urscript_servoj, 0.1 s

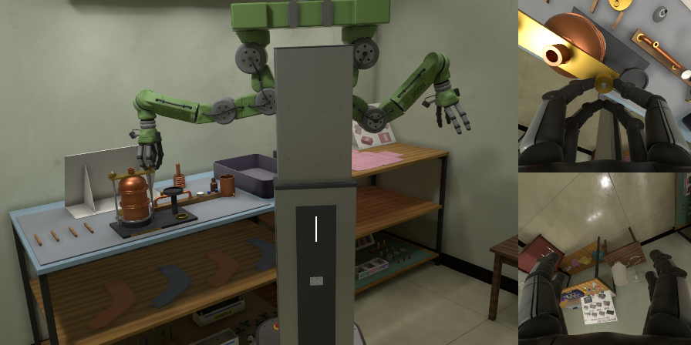R joints 87 -32 74 94 113 157 21, 104 -568 1134, 3 -34 -94, 100 8 0, 126, tips 18 -74 147, 18 74 147, -18 74 147, -18 -74 147. L joints 85 -21 88 38 127 135 -161, 104 604 1021, -5 -2 -100, 90 -42 -4, 22, tips 19 18 146, 18 -20 147, -18 -8 146, -18 4 146. Torso joints 833. Base. Camera -1645 190 1454, 96 0 -26, -1 -100 -4
servoj([1.5121, -0.5650, 1.2940, 1.6436, 1.9702, 2.7385, 0.3713]) # right
rq_move(0) # right
set_thumb([0.018, -0.074, 0.147]) # right
set_index([0.018, 0.074, 0.147]) # right
set_middle([-0.018, 0.074, 0.147]) # right
set_ring([-0.018, -0.074, 0.147]) # right
servoj([1.4786, -0.3641, 1.5337, 0.6582, 2.2093, 2.3538, -2.8082]) # left
rq_move(210) # left
set_thumb([0.019, 0.018, 0.146]) # left
set_index([0.018, -0.020, 0.147]) # left
set_middle([-0.018, -0.008, 0.146]) # left
set_ring([-0.018, 0.004, 0.146]) # left
set_torso([0.833])
set_base([0.000, 0.000, 0.0000])

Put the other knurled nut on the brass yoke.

servoj([1.4791, -0.3627, 1.5325, 0.6573, 2.2095, 2.3539, -2.8081]) # left
rq_move(203) # left
set_thumb([0.019, 0.021, 0.146]) # left
set_index([0.018, -0.022, 0.147]) # left
set_middle([-0.018, -0.009, 0.146]) # left
set_ring([-0.018, 0.006, 0.146]) # left
set_base([0.000, 0.000, 0.0004])
